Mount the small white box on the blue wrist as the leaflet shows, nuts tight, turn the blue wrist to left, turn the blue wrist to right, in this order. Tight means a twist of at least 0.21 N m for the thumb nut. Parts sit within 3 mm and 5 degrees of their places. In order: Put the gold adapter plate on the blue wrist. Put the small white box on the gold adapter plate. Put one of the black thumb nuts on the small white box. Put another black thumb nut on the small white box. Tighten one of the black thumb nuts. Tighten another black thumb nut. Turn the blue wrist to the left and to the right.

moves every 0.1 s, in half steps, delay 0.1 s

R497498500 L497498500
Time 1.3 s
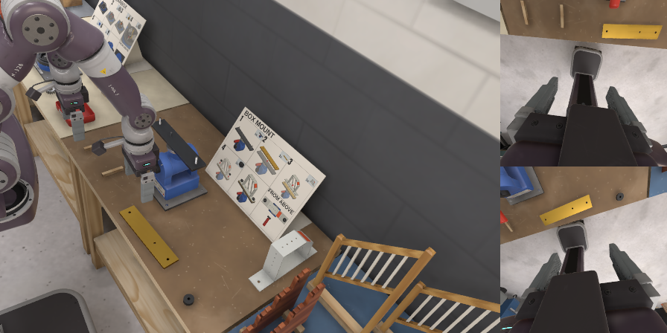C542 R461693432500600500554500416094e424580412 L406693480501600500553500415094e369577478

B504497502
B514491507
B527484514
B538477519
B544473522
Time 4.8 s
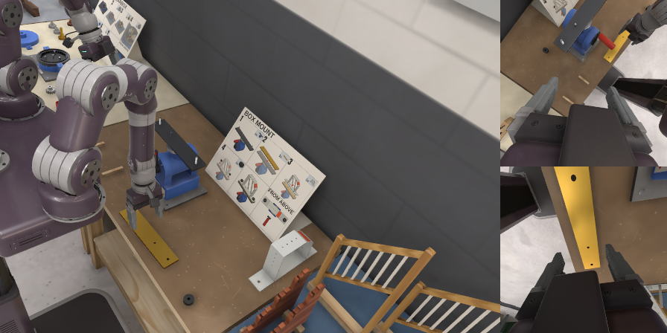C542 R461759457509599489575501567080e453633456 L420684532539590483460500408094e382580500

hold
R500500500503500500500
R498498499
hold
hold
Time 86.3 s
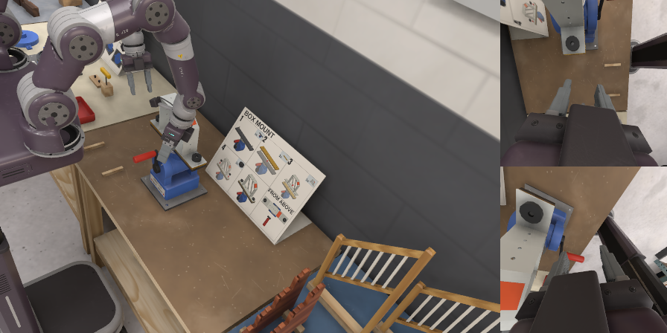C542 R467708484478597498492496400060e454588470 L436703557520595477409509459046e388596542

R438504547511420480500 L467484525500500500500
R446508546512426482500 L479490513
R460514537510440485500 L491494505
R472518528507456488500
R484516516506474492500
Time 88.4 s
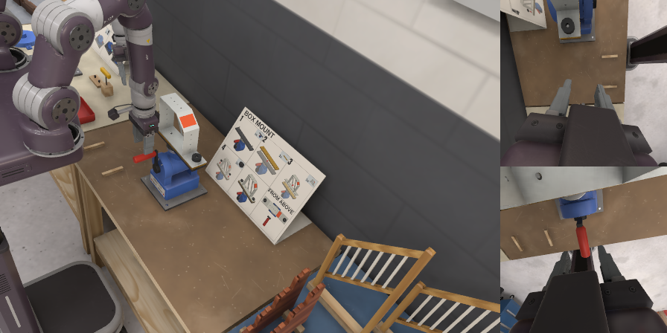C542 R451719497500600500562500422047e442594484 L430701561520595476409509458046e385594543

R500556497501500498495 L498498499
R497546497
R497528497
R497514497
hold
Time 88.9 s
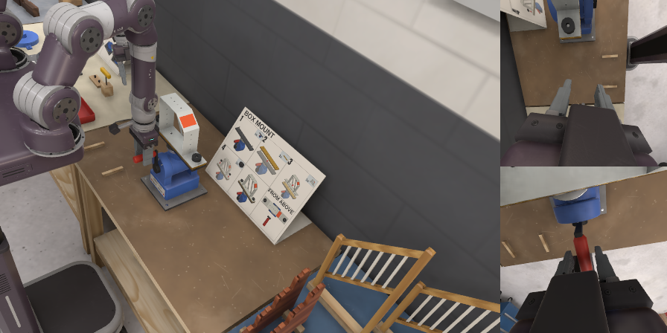C542 R451730497500600500562500422042e445604489 L430701561520595476409509458046e385594543

hold
hold
R500500497500500500493e497502495
Re495504491 Le503498503
R500498497500500500493
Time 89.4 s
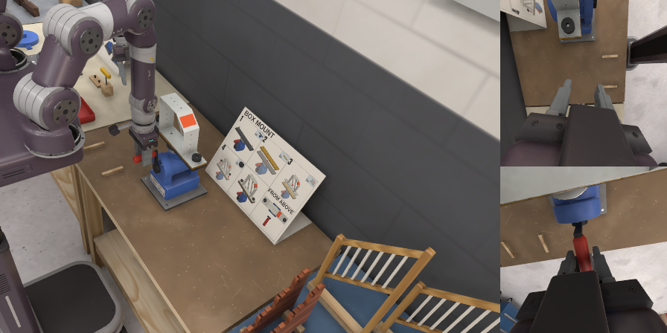C542 R451730497500600500562500422035e445605488 L430701562520595476409509458046e385594543

hold
R498498499500500500493
hold
R500498497500500500493
hold
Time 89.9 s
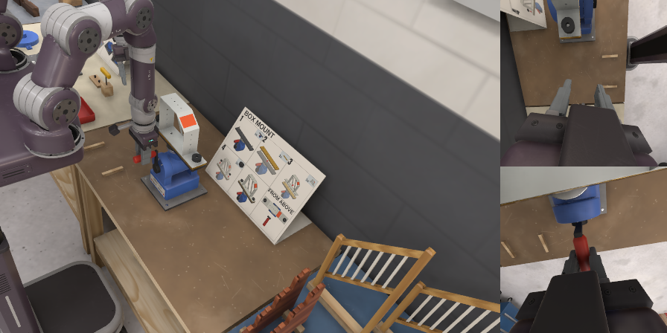C542 R451730497500600500562500422023e445605488 L430701562520595476409509458046e385594543

hold
hold
R497498500
R495498503
R491500511
R485502519
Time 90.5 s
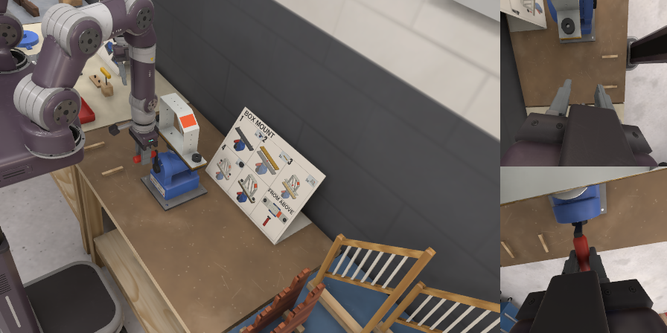C542 R451730497500600499563500422023e444605488 L431701561520595477409509459046e386594543

R478504526
R472508534
R470514537
R473514532
R481514523
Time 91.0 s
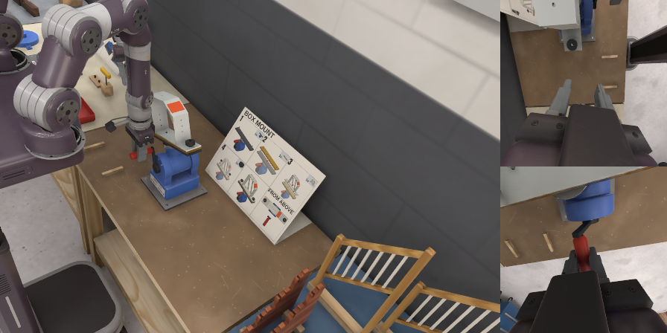C542 R446732504500600499563499422023e440607493 L430701561520595476409509458046e385594543

R486512517
R490508512
R492506509
hold
hold
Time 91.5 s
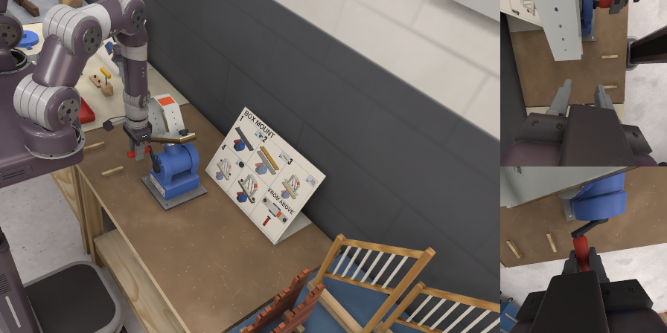C542 R445734505500600499563500422023e438609494 L431701561520595477409509458046e386594543

hold
hold
R496502505
R499500502
R504494495
R509490489
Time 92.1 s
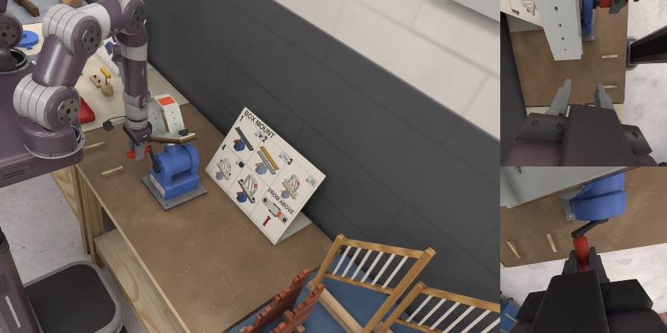C542 R445734505500600500563500422023e439609494 L430701561520595476409509458046e385594543

R515484479
R524478468
R529478462
R530486460
R530494460e518496476 Le502502504
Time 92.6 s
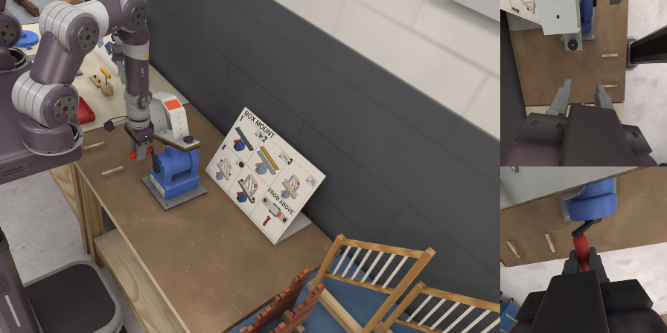C542 R448731502500600501563500422023e443605489 L430701562520595476410509458046e386594543

R530502460e517502473 Le501502506
R527508460e518508476 Le501502506
R526512462
R526516462
R525520463
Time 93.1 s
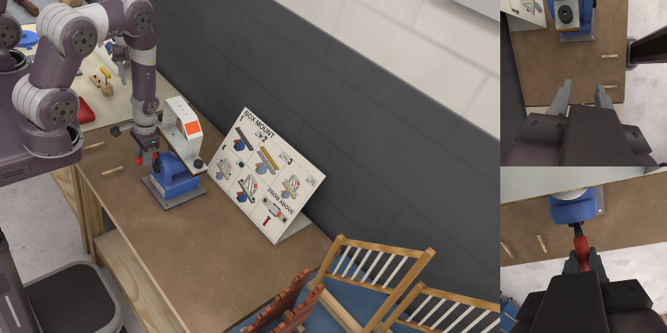C542 R454730494500600500562500422023e448605483 L430701562520595476409509458046e386594543

R520520470
R513516477
R508512484
R505508488
hold
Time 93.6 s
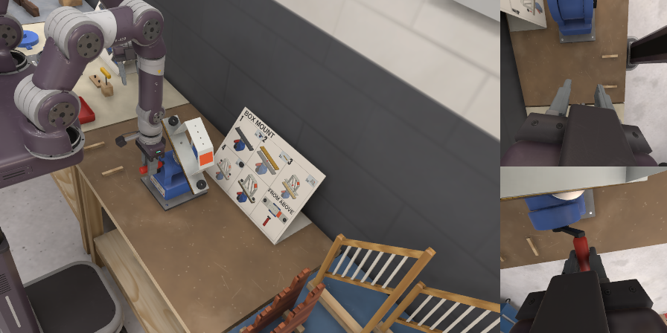C542 R458734489500600500562500422023e452608482 L430701562520595476409509458046e386594543

R505508488
hold
hold
R501504493
R498500496500500500537
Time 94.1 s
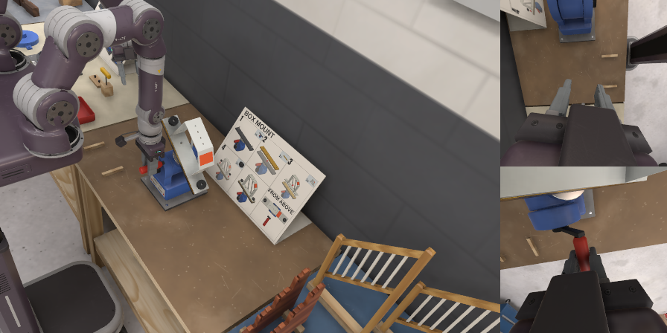C542 R458734489500600500562500422023e452608482 L430701562520595476409509458046e386594543

hold
hold
R497496500
R496494502
R497486500e487492487 Le503502503
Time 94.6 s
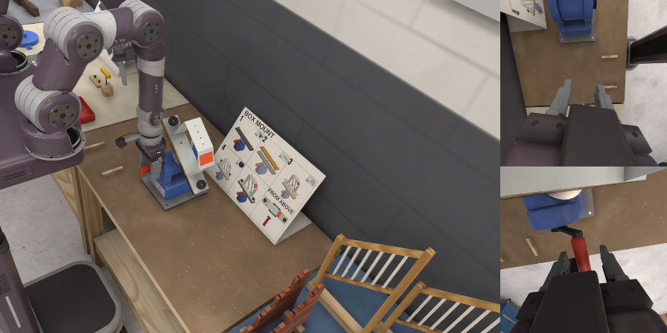C542 R458734489500600500562500422060e450607481 L431701561520595476409509458046e386594543

R497472497e482476480
R494448492e476456473
R486426486
R472412477
R465410474
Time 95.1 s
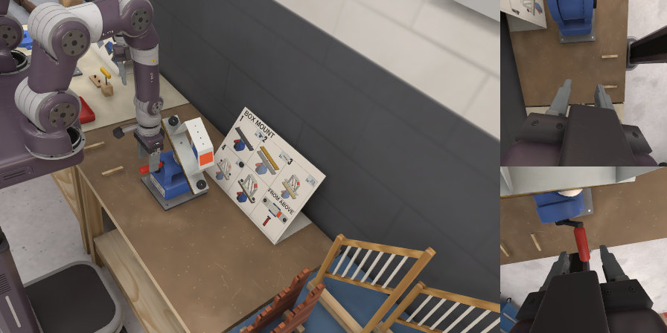C542 R456720487501600500562500422060e442593472 L430701561520595476409508458046e386593544

R468428476
R478452482
R489476491
hold
hold
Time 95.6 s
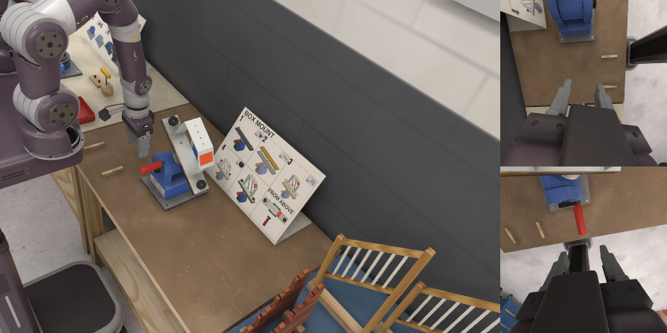C542 R450706483501600500562500422060e434583465 L430701561520595476409509458046e386594544

hold
hold
hold
hold
hold
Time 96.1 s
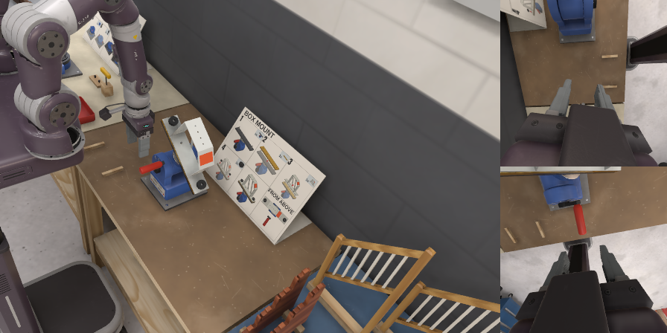C542 R450706483500600500562500422060e435583465 L430701561520595476409509458046e386593544

hold
hold
hold
hold
hold
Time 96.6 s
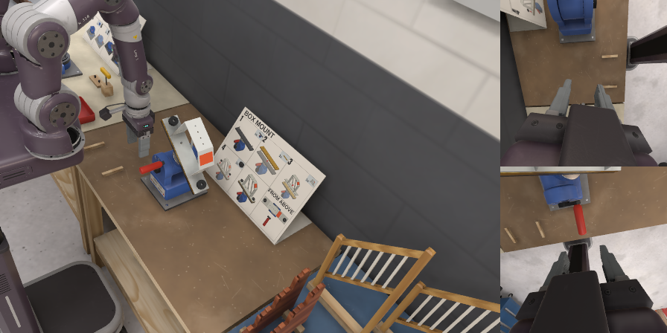C542 R450706483500600500562500422060e435584465 L430701561520595476409509458046e386593544

hold
hold
hold
hold
hold
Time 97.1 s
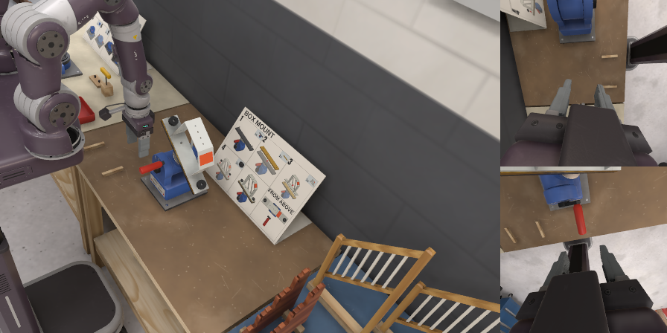C542 R450706483500600500562500422060e435584465 L430701561520595476409509458046e386593544

done
